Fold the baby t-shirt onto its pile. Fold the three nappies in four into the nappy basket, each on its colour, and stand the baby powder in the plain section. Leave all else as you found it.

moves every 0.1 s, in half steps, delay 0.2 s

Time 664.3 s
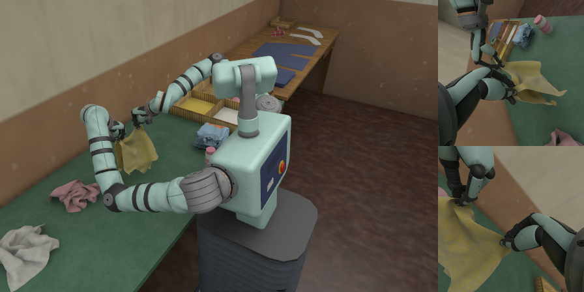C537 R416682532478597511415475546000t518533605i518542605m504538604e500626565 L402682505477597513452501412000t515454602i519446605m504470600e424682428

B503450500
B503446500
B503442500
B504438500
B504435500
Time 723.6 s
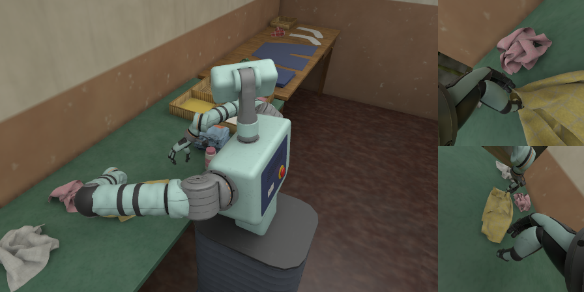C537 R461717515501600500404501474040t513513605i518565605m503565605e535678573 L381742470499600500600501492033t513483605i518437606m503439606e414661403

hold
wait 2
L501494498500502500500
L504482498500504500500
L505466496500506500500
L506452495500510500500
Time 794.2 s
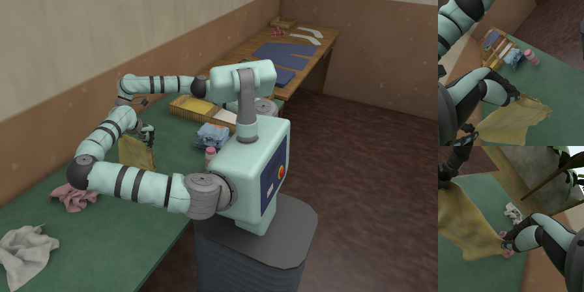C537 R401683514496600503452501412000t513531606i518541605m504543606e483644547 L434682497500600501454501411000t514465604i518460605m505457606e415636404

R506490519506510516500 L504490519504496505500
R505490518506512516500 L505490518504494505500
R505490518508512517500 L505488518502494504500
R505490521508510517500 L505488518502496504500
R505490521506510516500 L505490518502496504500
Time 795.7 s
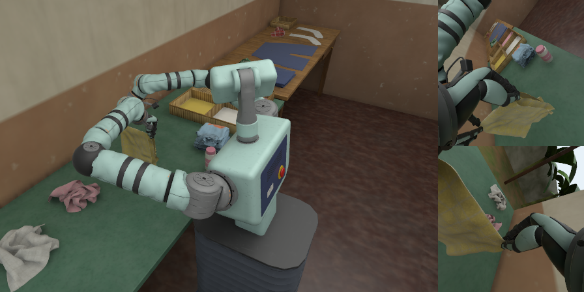C537 R402679524471594516437494422000t512531606i518540605m504543606e497642560 L435678507492600505461501408000t515465604i518460605m507457606e417632412

hold
R501496498
hold
hold
hold
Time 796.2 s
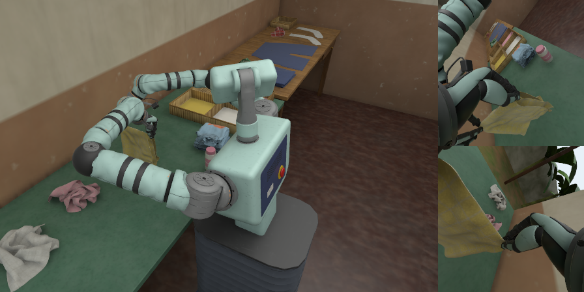C537 R401679524471594516437494422000t512531606i518540605m504543606e496642560 L435678507492600505461501408000t515465604i518460605m507457606e417632412

hold
B500498500
B500493500
B501486500
B502480500
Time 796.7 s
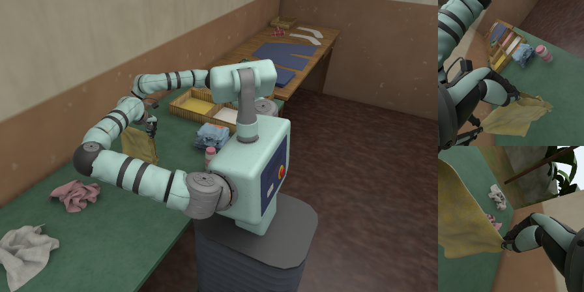C537 R401679524471594516437494422000t512531606i518540605m504543606e497642561 L435678508493600505461501408000t515465604i518460605m507457606e417632412

B502474500
B502468500
B502462500
B502457499
B503452499
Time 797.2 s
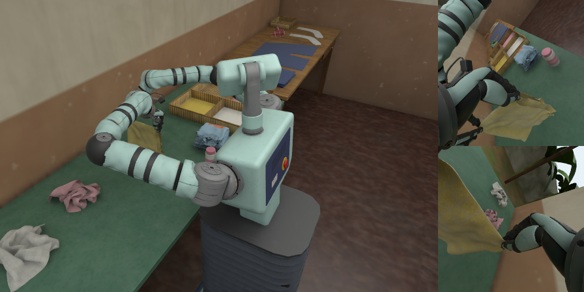C537 R407679537471594516437494422000t512531606i518541605m504543606e502642572 L441678520493600505461501408000t515465604i518460605m507457606e422632424

B504447500
B504443500
B503439499
B504436499
B504434500
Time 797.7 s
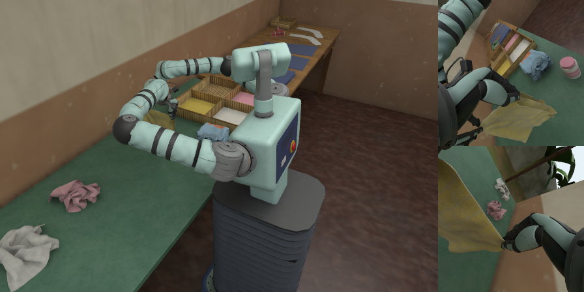C537 R419679563471594516437494422000t512531606i518541605m504543606e513642597 L452678547493600505461501408000t515465604i518460605m507457606e433632449

B504431500
B504429499
B505429499
B505428500
B504427500
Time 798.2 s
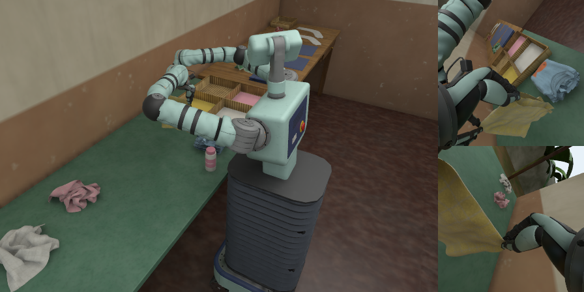C537 R435679598471594516437494422000t512531606i518541605m504543606e529642630 L469678581492600505460501408000t515465604i518460605m507457606e449632483

B504428499
B505430499
B505431500
B504433500
B504436499
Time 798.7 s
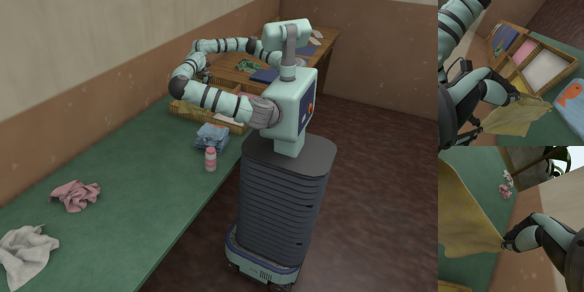C537 R452679635471594516437493423000t512531606i518540605m504543606e545642667 L485678618492600504460501408000t515465604i518460605m507457606e465632519

B504440499
R501496496502500501500 B503443500
B503447500
B503452500
B503456500
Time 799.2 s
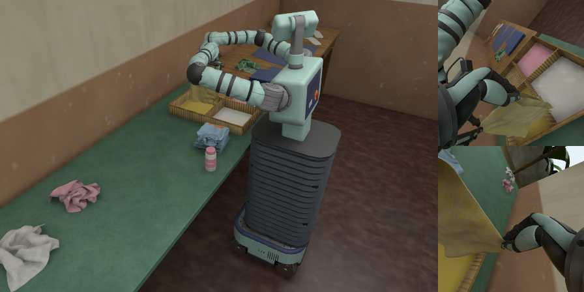C537 R466679665470594516437494423000t512531606i518540605m504543606e560642698 L499678649492600504460501408000t515465604i518460605m507457606e479632550

B502462500
B502467499
B502473499
B501479500
B501486500
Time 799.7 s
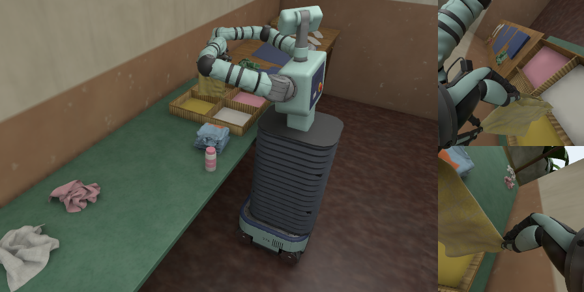C537 R475679685470594516437494423000t512531606i518540605m504543606e570642719 L509678669492600504460501408000t515465604i518460605m507457606e489632571

B501492500
hold
hold
hold
hold
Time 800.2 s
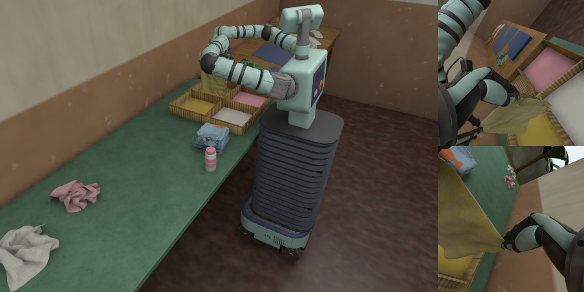C537 R477679690470594516437494423000t512531606i518540605m504543606e572642725 L511678673493600505460501408000t515465604i518460605m507457606e492632578

hold
hold
hold
R502496497 L502496497
R502494497e496506499 L502494497e499506502
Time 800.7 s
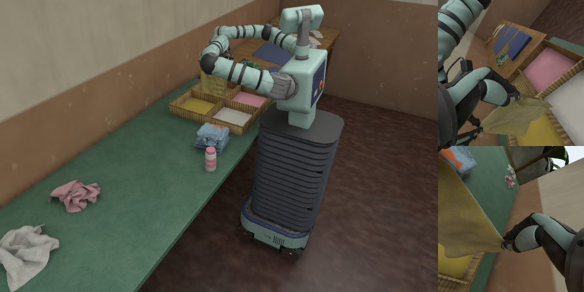C537 R477679690470594516437494423000t512531606i518540605m504543606e573642725 L511678673492600505460501408000t515465604i518460605m507457606e492632578

Re494510501 Le496510502
Re493514503 Le496514502
R501494498e492516504 Le493516503
Re492518504 Le493518503
Re491524506 Le493522503
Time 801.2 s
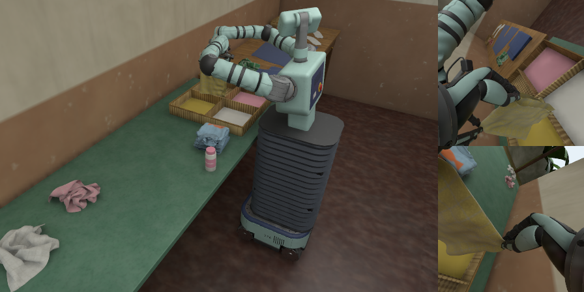C537 R477679690470594517437494423000t512531606i518540605m504543606e572643726 L511678673493600505460501408000t515465604i518460605m507457606e491633578

Re491522506 Le493522503
Re491526506 Le492526504
Re489524505 Le492524504
R503496499e492522504 Le495522504
Re491522503 L502498497e494522505
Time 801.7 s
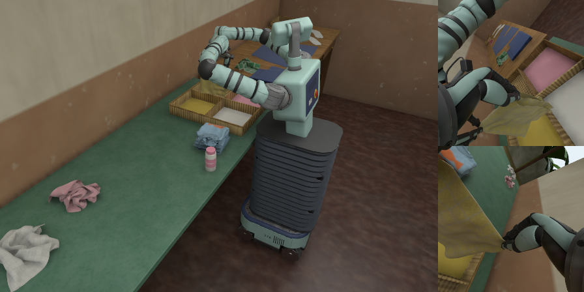C537 R477678690470594517437494423000t512531606i518540605m504543606e571649728 L511678673493600505460501408000t515465604i518460605m507457606e489639578

R501496498e490516500 Le497516505
Re490516500 L504500498e495516507
R501500498 L501500498
hold
hold
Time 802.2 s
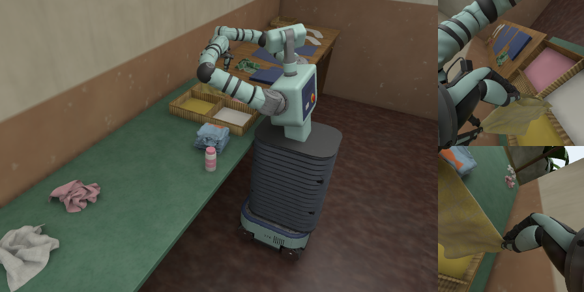C537 R477679690470594517437494423000t512531606i518540605m504543606e569653730 L511678673492600505460501408000t515465604i518460605m507457606e488643579

hold
R501498498
hold
hold
hold
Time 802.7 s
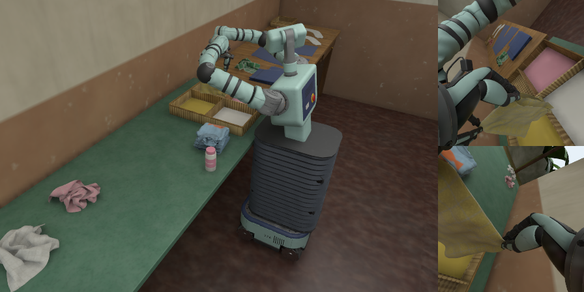C537 R477679690470594517437494423000t512531606i518540605m504543606e569653729 L510678673492600505460501408000t515465604i518460605m507457606e488643579

R502498508 L500498507
R498498521 L496498519
R497500532 L495500533
R496500538 L493500542
R495500543 L493500542
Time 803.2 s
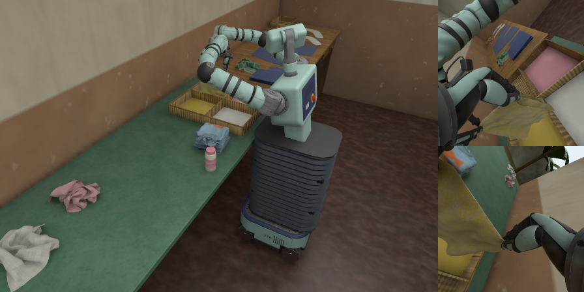C537 R477679693470594517437494423000t512531606i518540605m504543606e570654730 L510678676493600504460501408000t515465604i518460605m507457606e488643581

R495500540 L492502540
R496502538 L495502540502498501500
R497502537 L497502539
R498502538500500500500 L497502539
R500504539 L497504539
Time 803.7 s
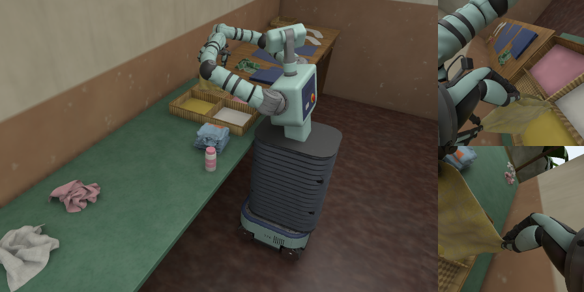C537 R475680705470594516437494423000t512531606i518540605m504543606e570657731 L507679688493600504460501408000t515465604i518460605m507457606e490645592

R500504539 L498506538
R499504540 L500506539
R501504542501500498500 L501506542
R502504543 L500506546
R503506546 L502508547
